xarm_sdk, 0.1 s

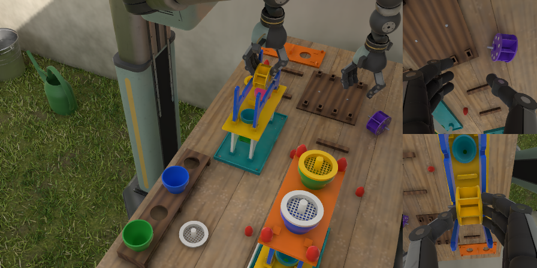R 282 4 249, -3 -1 -100, -100 0 3, 33, tips 0 -26 145, 23 25 147, 0 25 147, -23 25 147. L 546 174 143, 0 0 -100, 88 -47 0, 52, tips 0 36 145, 23 -34 146, 0 -34 146, -23 -34 146. Base. Camera 530 -895 943, -31 62 -72, 90 44 -1
right.set_servo_cartesian([282.4, 4.0, 248.9, 178.5, -0.4, -90.1])
right.set_gripper_position(224)
right.move_thumb(0.0, -26.1, 144.6)
right.move_index(23.0, 24.7, 146.6)
right.move_middle(0.0, 24.8, 146.6)
right.move_ring(-23.0, 24.6, 146.5)
left.set_servo_cartesian([545.7, 174.3, 143.4, -179.7, -0.2, 62.2])
left.set_gripper_position(353)
left.move_thumb(0.0, 36.2, 144.6)
left.move_index(23.0, -34.4, 146.3)
left.move_middle(0.0, -33.9, 146.3)
left.move_ring(-23.0, -34.0, 146.4)
base.move(0.0, 0.0, 0.0)

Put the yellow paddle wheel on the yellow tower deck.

right.set_servo_cartesian([282.7, 4.4, 244.3, 178.7, -0.5, -90.2])
right.set_gripper_position(122)
right.move_thumb(0.0, -12.6, 140.6)
right.move_index(23.0, 17.0, 144.7)
right.move_middle(0.0, 18.6, 145.3)
right.move_ring(-23.0, 17.4, 144.5)
left.set_servo_cartesian([545.6, 174.6, 143.4, -179.7, -0.2, 62.2])
left.set_gripper_position(355)
left.move_thumb(0.0, 36.7, 144.6)
left.move_index(23.0, -33.9, 146.4)
left.move_middle(0.0, -34.1, 146.4)
left.move_ring(-23.0, -34.2, 146.5)
base.move(0.1, 0.0, 0.0)
